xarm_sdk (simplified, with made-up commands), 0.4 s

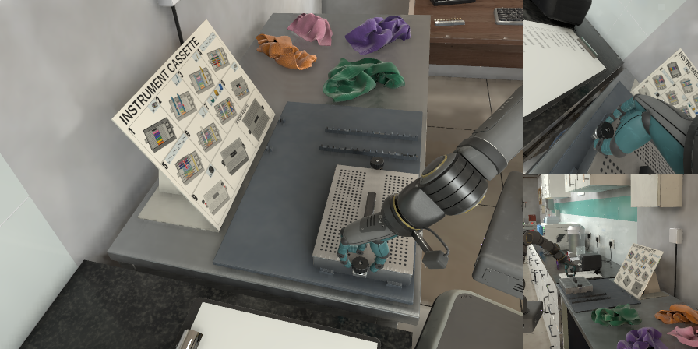R 335 386 63, 0 0 -100, 96 29 0, 19, tips 13 17 104, 14 59 106, 5 38 59. Base. Camera 189 779 642, 48 -57 -67, -82 -56 -11
arm.set_servo_cartesian([334.6, 386.1, 62.5, 179.9, 0.0, 107.1])
arm.set_gripper_position(199)
arm.move_thumb(13.5, 16.8, 104.4)
arm.move_index(13.7, 58.9, 106.0)
arm.move_middle(5.1, 37.6, 58.9)
base.move(0.0, 0.0, 0.0)

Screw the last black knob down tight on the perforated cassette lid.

arm.set_servo_cartesian([334.6, 386.0, 62.6, 180.0, 0.0, 107.1])
arm.set_gripper_position(48)
arm.move_thumb(-0.5, 27.7, 104.0)
arm.move_index(26.5, 48.9, 105.7)
arm.move_middle(5.0, 37.6, 58.1)
base.move(0.1, 0.0, 0.0)
